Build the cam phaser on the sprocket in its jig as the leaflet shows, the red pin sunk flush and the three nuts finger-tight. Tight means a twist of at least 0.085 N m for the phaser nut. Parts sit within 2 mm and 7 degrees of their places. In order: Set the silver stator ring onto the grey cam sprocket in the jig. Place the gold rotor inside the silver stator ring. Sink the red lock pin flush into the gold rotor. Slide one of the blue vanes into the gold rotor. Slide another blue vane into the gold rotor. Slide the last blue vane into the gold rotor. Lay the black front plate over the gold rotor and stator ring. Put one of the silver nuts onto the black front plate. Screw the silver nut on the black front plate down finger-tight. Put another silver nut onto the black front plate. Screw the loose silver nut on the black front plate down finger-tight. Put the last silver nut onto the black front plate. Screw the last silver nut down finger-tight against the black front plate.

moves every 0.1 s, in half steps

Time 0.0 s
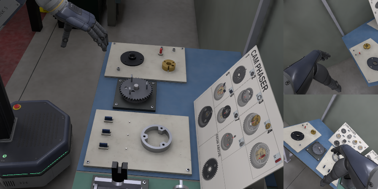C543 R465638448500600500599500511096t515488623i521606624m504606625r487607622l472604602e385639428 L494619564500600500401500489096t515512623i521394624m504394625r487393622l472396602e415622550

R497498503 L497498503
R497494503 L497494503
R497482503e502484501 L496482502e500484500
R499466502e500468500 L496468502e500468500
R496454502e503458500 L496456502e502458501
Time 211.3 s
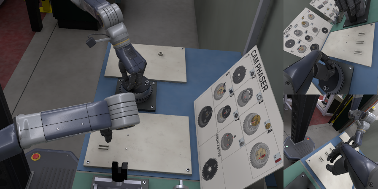C543 R486673391501600500471500596010t515535625i523559625m506560625r490540566l479539560e428621335 L499683455501600501437500578002t515463624i523447625m507444626r491460560l479460554e451646546

L499500504500596500500
L499500504502594501500m499510495r499499498l500499498
L500500503502598501500
L500500503499604502500
L500498503499606502500t502485495r500498499l500499499
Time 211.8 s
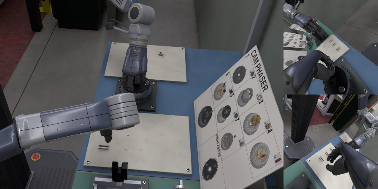C543 R486673391501600500471500596010t515535625i523559625m506560625r490540566l479539560e427621335 L500683456501600500526500597002t514462624i523447625m507444626r490460557l479459551e467631545

L499498502500608500500
L500498500500610500500e565460405
L500498500502610501500
L497498500501610498500e545458394
L497498500501608498500t502487495i499506497m499509495r500499499
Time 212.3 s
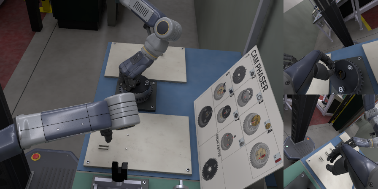C543 R486673391501600500471500596010t515535625i523559625m506560625r490540566l479539560e427621335 L500683455501600500597499526002t514462624i523447625m507444626r490458556l478458551e483621520

L497498500501608498500t502490497i499504498m499508496e522464405
L497498500500606500500t502491497m499507497
L496492502500572500500t501496499i499502500m500503499
L497484503t499500500i499500500m500499500r500501501
L497486503500504500500t499501500i500499500m501498500
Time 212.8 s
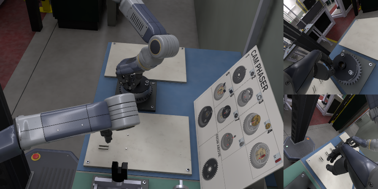C543 R486673391501600500471500596010t515535625i523559625m506560625r490540566l479539560e427621335 L500682455500600500589499454004t515463624i524445625m506444626r490457556l478458551e487615504

L497492503t499502500i500498500m500496500
Lt500504500i500496500m500495500
Li500495500m500495500r500500501l500501501
Lm500498500r500501504l501503503
Li500497500l500501504
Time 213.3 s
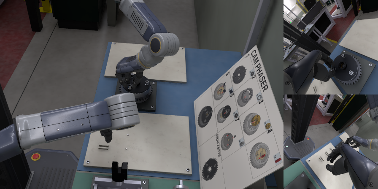C543 R486673391501600500471500596010t515535625i523559625m506560625r490540566l479539560e427621335 L500681455500600500589500454013t514467624i524441625m507438626r490459558l478460552e487615504

L497500503500482500500r500501507l500501503
L497500503498440499500m500500499l500500505e498510536
L499500504498406499500r500500504
L498500506500392500500r500500502l501500504e484530585
L498500506499390502500
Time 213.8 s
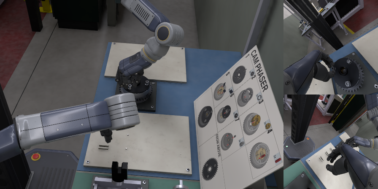C543 R486673391501600500471500596010t515535625i523559625m506560625r490540566l479539560e427621335 L500682455501600500599499514013t514467624i523439625m507439625r490459565l479461558e485619517

L497498503497392500500t501500500r500500501
L497498503498392499500e451538598
L497498503498392499500
L496498502497392500500e439532582
L496500502497396500500
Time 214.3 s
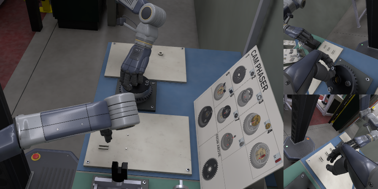C543 R486673391501600500471500596010t515535625i523559625m506560625r490540566l479539560e427621335 L500682456501600500537499593013t515467624i523439625m507439625r490459566l479461559e470630543

L497500503500402500500
L496500502500408500500
L496500499497412500500
L496500499497410500500
L497498500500408500500
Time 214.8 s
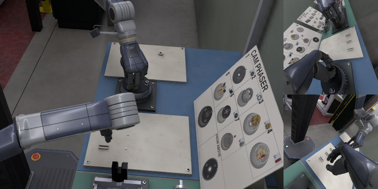C543 R486673391501600500471500596010t515535625i523559625m506560625r490540566l479539560e427621335 L499682456500600500451501587013t515467624i523439625m507438625r490459566l479461559e456639550

L497498500500404500500
L500500500500396500500
L500500500503392500500e488558407
L499500502503390500500
L499502502503390500500t500495500i500504500m500505500e524520396
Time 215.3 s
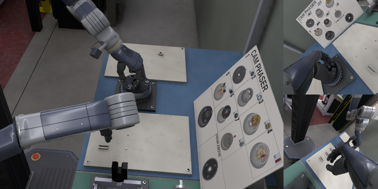C543 R486673391501600500471500596010t515535625i523559625m506560625r490540566l479539560e428621335 L500681455501600499400501507013t515467624i523439625m507438625r490459566l479461559e450655529

L496504502502390501500
L496504502502408501500i500504500e534494413
L496510502503450500500t500499500i500504500m500505500
L497510503t500501500i500504500m499500500
L496508505i500504500
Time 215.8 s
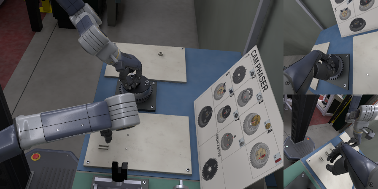C543 R486673391501600500471500596010t515535625i523559625m506560625r490540566l479539560e428621335 L500682455502600499416501446006t515465625i524445625m507443626r490459566l479461559e456656513

L496506505502518501500i500505500
L497504503502560501500t500493498i499502499m500504499
L497502503502596501500t501487496i499504498m500506498r500500497l500500498e466504587
L496500505500608500500t501481493i498506496m500508497e470492601
L496500505500610500500l501500497
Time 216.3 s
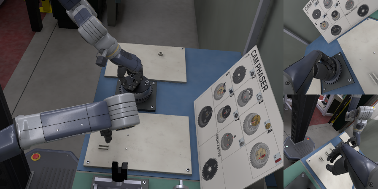C543 R486673391501600500471500596010t515535625i523559625m506560625r490540566l479539560e428621335 L499683455501600500400501505003t516463624i524446625m506445625r490459564l479460558e450656529

L497500503500610500500i498507497r500500497e502456598
L499500504500608500500t500484494m500509496l501500498
L499500504500604500500r500500497l500500498
L499500504500598500500
L499500504500592500500t500485495i498508497r499500497l500500498
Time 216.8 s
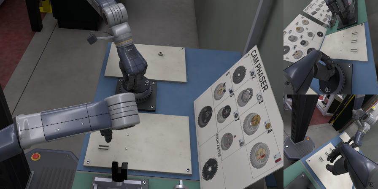C543 R486673391501600500471500596010t515535625i523559625m506560625r490540566l479539560e428621335 L499684455501600501450500587002t516462624i524446625m507444625r491460560l479460555e456639550

L499500504500588500500
L500500503500588500500r500499497l500499498
L500498503500592503500
L500498503499598502500
L499500502500604500500r499499499l500499499
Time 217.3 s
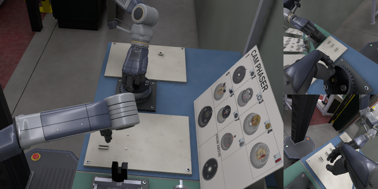C543 R486673391501600500471500596010t515535625i523559625m506560625r490540566l479539560e427621335 L500684456501600500534500594002t516462624i524446625m507444626r491459557l479459552e470628544

L499500502500608500500e562468411
L499498502502610501500
L499498502502610501500m499510495r500498499l500499499e548462393
L499498502500608500500
L497498500501608498500e526464398
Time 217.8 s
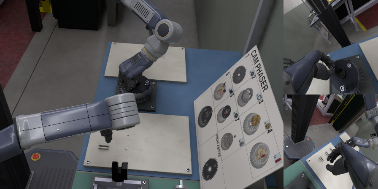C543 R486673391501600500471500596010t515535625i523559625m506560625r490540566l479539560e427621335 L500684455500600500598500518002t516462624i523446625m507444626r490457556l478458551e484619518

L497498500501608498500
L497496500500594500500t500490497i499505498m499507497
L497490500500554500500t500497499i500501499m500502499
L496484502t500501500i500499500m500499500e505484488
Lt500502500i500498500m500497500
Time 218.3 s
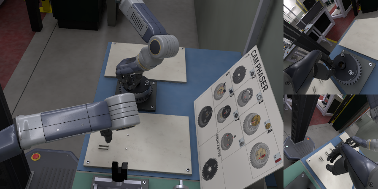C543 R486673391501600500471500596010t515535625i523559625m506560625r490540566l479539560e427621335 L500682455500600500589500454005t516464625i524445625m507443626r490457556l478458551e487613504

L497494503t500503500i500496500m500496500
Li500495500m500495500r500501502l500501501
L499500502t499502500i500495501m500497500r500504504l501503503
L499500502500486500500t499501500r500501505l501503504
L497500503500444500500r500501503l500501504
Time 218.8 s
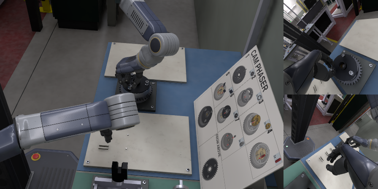C543 R486673391501600500471500596010t515535625i523559625m506560625r490540566l479539560e427621335 L500682455501600500591499458013t515467625i524439626m507438626r490459559l478460554e487613504

L497500503498408499500r500499505l500500503e493524566
L499500504498394499500
L498500506499390502500l501500502e475532595
L499498504497390500500r500500502
L497498503497392500500l500500502e454534601
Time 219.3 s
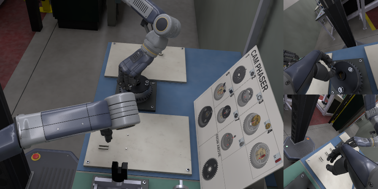C543 R486673391501600500471500596010t515535625i523559625m506560625r490540566l479539560e427621335 L500682456501600501586499552013t515467625i524439626m507438626r490459564l479460557e481622528

L496498502497392500500r500501501l500500502
L496498502498392499500r500501501e443528586
L497498503498396499500
L496500502497402500500e441532552
L497500500499406502500e442544529
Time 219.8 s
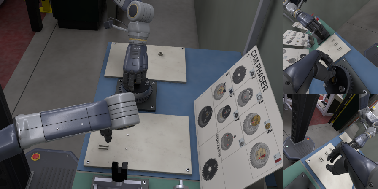C543 R486673391501600500471500596010t515535625i523559625m506560625r490540566l479539560e427621335 L500682456501600500502500600013t515467625i524439626m507438626r490460566l478460559e465630549

L496500499500410500500
L496500499500412500500
L496500499498410499500
L497498500498404499500
L499498502500398500500
